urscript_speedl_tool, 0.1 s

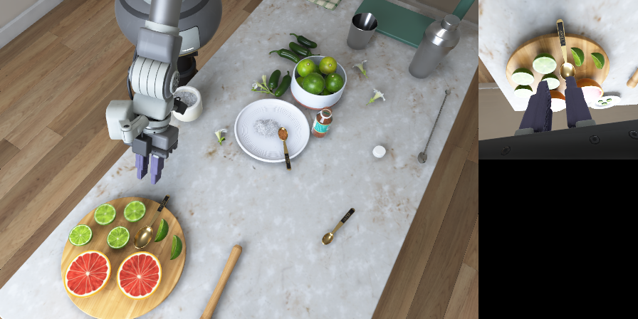R -185 692 336, -18 88 -43, 93 1 -36, 21. Camera 839, 1 88 47, 100 -1 0

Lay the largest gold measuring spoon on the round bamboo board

speedl(in_tool([0.000, 0.000, 0.000, 0.00, 0.00, 0.00]), a=5)
rq_move(197)
